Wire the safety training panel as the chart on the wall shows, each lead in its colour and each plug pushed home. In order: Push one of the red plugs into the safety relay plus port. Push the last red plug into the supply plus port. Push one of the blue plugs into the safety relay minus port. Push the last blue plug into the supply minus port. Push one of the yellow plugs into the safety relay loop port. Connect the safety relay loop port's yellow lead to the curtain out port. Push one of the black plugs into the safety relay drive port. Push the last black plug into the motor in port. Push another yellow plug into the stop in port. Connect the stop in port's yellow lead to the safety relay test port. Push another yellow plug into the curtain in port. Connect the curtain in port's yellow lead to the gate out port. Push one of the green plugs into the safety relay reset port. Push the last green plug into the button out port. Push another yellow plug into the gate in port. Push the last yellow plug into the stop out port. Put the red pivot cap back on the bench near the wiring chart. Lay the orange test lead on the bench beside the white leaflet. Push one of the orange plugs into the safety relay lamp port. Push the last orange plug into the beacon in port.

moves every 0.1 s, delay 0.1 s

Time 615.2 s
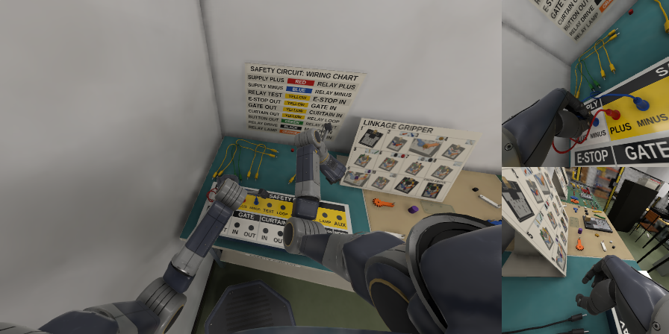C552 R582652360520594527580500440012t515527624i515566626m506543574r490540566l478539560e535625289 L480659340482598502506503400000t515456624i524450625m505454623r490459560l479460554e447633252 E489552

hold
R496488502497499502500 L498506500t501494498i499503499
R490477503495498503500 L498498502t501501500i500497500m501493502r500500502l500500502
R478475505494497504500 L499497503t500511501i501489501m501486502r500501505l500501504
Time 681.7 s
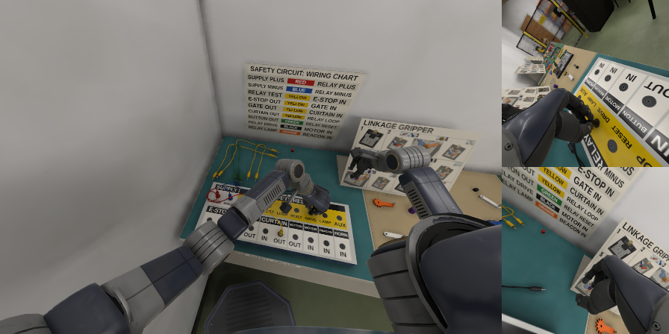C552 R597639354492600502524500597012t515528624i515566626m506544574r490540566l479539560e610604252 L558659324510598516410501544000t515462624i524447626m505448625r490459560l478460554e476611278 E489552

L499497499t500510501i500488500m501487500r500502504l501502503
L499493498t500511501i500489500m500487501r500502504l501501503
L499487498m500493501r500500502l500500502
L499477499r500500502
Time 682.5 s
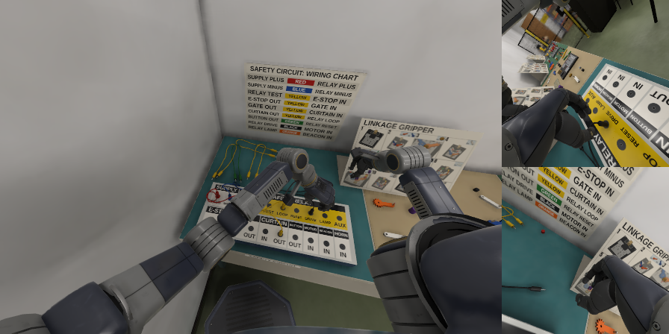C552 R596639353492600502524500597012t515528624i515566626m506544574r490540566l479539560e610604251 L557647324509599514408503540025t515473624i524433625m506433626r490460565l479462559e475610279 E489552

L498492503492485496500
L497493504492485496500
L498493506492484496500t500499500
L498493507492484496500
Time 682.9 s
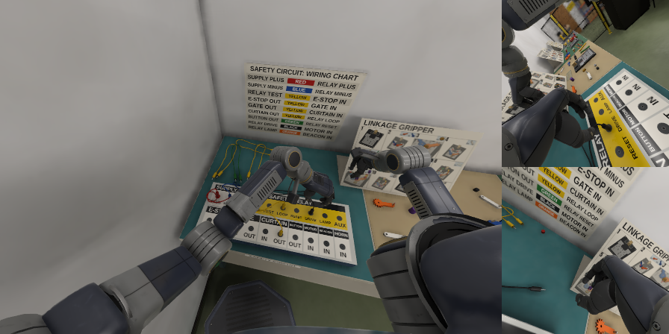C552 R596639353492600502524500597012t515528624i515566626m506544574r490540566l479539560e610604251 L557644326513599504402512517025t515473624i524433625m506433626r490459566l479461559e473613278 E489552

L497493508492485496500
L497493510492485496500
R498500499500499500500 L496493511492484496500
R492502500500493500500e496505503 L496492511492484496500
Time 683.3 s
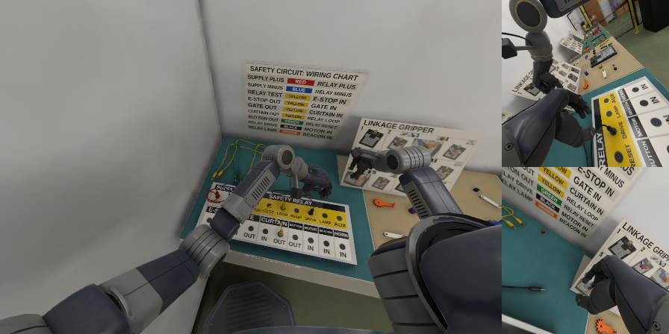C552 R596639353492600502524500597012t515528624i515566626m506544574r490540566l479539560e610604251 L556640330520598493403519487024t515472624i524433625m506433626r490459566l479461559e472615276 E489552

R485504501500487500500e493510505 L496492512492485496500
R476509503500486500500e493510507 L496493513492485496500
R469515505500487500500 L496493513492485496500
R467523505500487500500 L496493513492484496500
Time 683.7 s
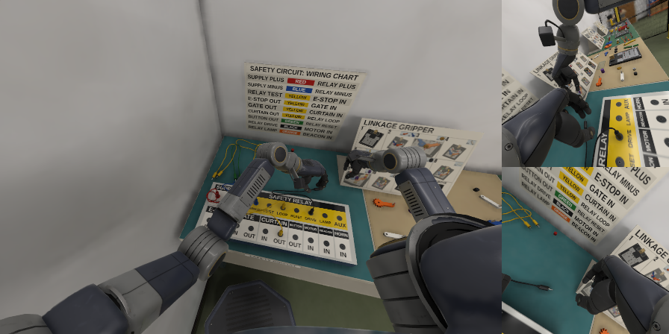C552 R590641355492600501509500600012t515528624i515566626m506544574r490540566l479539560e607607253 L555637335527595487409522465024t515472624i524433625m506433626r490459566l479461559e472615276 E489552

R470530504501488500500 L496493513492484496500
R479535502501492500500 L496493512492485496500
R488536500 L496493512493485496500
R494533499500499500500e494506500 L497494511493484496500
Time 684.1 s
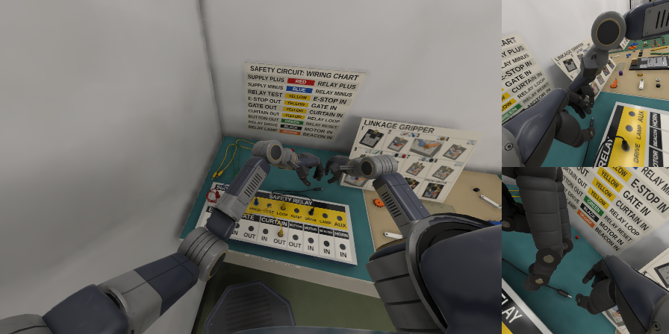C552 R578654357492600499492500600012t515528624i515566626m506544574r490540566l479539560e604611255 L554634341537591483422521441024t515472624i524433625m506433626r490459566l479461559e472615275 E489552

R497527499e497503500 L497495510492484496500
R499520499 L497495509492485496500
R499514499 L497496507492485496500
R499507499 L497497506492484496500
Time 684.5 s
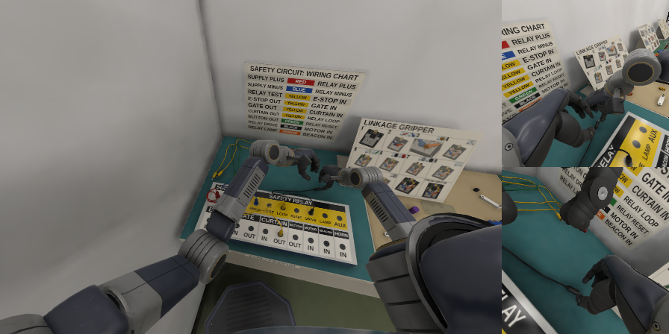C552 R577667357492600499491500600012t515528624i515566626m506544574r490540566l479539560e601614255 L554632347547586482439516422024t515472624i524433625m506433626r490459566l479461559e472616274 E489552

L497498505492484496500
L497498504492485496500
L498499502492485496500
L498501500492485497500
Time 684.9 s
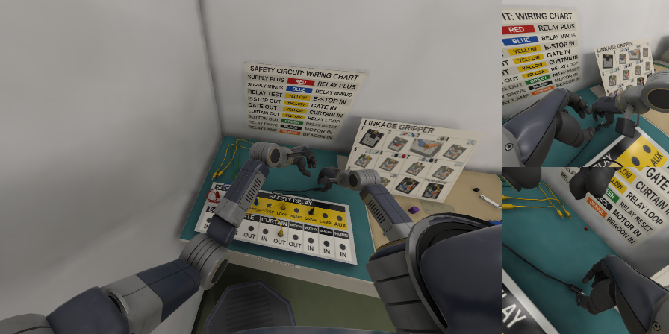C552 R577669357492600499491500600012t515528624i515566626m506544574r490540566l479539560e601614255 L553631350557581484461509408024t515472624i524433625m506433626r490459566l479461559e473617272 E489552

L498501500492486497500
L499500499495491498500
L499499499
hold
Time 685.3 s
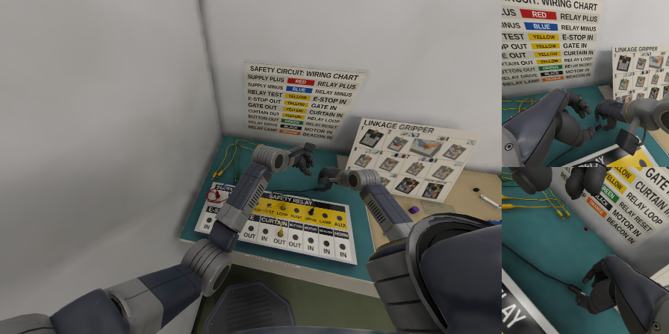C552 R577669357492600499491500600012t515528624i515566626m506544574r490540566l479539560e601614255 L553631351563577487480499402024t515472624i524433625m506433626r490459566l479461559e474619269 E489552

L499499499501500500500
hold
hold
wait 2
L499499498
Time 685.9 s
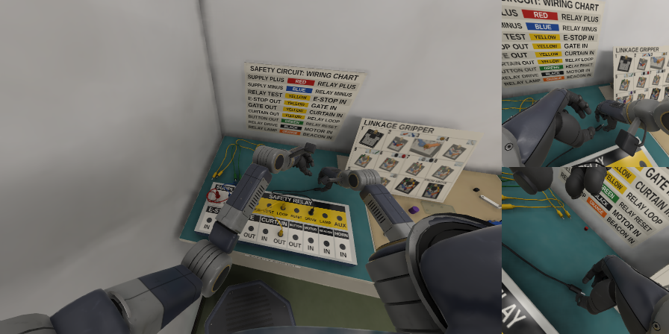C552 R577669357492600499491500600012t515528624i515566626m506544574r490540566l479539560e601614255 L553631350563577487480500402024t515472624i524433625m506433626r490459566l479461559e474619269 E489552

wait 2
R500507498500499500500
R500514497500498500500
R500513498
R500509498t500504500i501495500
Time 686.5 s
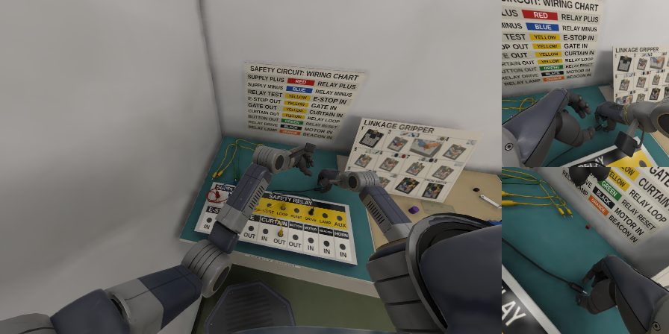C552 R577673357492600499489500599012t515528624i515566626m506544574r490540566l479539560e600615255 L553631350563577487480500402024t515472624i524433625m506433626r490459566l479461559e474619269 E489552

R499505499t500505500i501494500
Ri501494500
R498505497t500504500i501493500
Rt500504500i501492499
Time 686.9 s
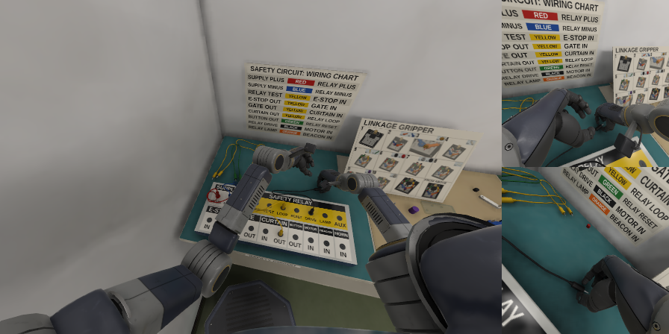C552 R577674357492600500489499599007t515532624i515564626m506544574r490540566l479539560e600615255 L553631351563577487480500402024t515472624i524433625m506433626r490459566l479461559e474619269 E489552

Rt500504500i501491499
Rt499504500i501490499
Rt500501500i501495499
Rt500505498i501491497m500500499r500500499l500500499
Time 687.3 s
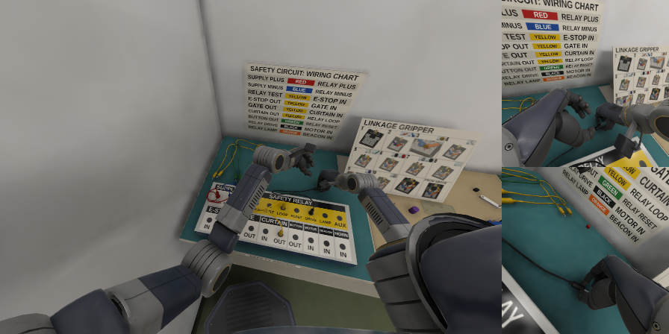C552 R577674357491600501489498599002t515535625i515560627m506544574r490540566l479539560e600615255 L553631351563577487480500402024t515472624i524433625m506433626r490459566l479461559e474619269 E489552

Rt501509497i502488495m500500497r500500497l501500497
hold
Rt501510497i502488496m500500497r500500497l501501497
R499504496m500500497r500500497l501500497
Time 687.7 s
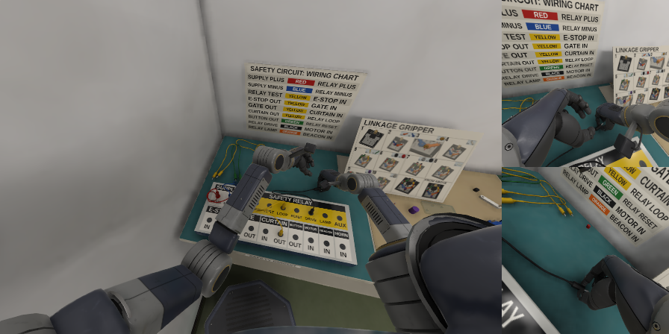C552 R577674357491600501489499599001t515536624i516559626m506544572r490540563l479539557e600615255 L553631351563577487480500402024t515472624i524433625m506433626r490459566l479461559e474619269 E489552

R499496496499500501500t501509497m500500497
R500485496499501503500m500500497r500500497l500500498 L502499498
R501471498500504508500 L512498496
R501464497500506513500i502490497m500500497r500501497l500500498 L523498493
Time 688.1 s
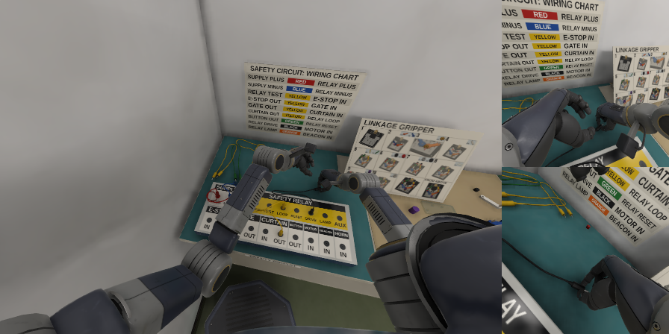C552 R577670356488599500491499600001t515535624i516558626m506544568r491540560l479539554e601614253 L554631350563577487480500402024t515472624i524433625m506433626r490459566l479461559e475618269 E489552

R501465495501507515500 L527499492
R501469494501507516500m500500497l500501498 L523500493
R500473494500507517500m500500497r499501498 L512499497
R500478494500507517500 L503499498
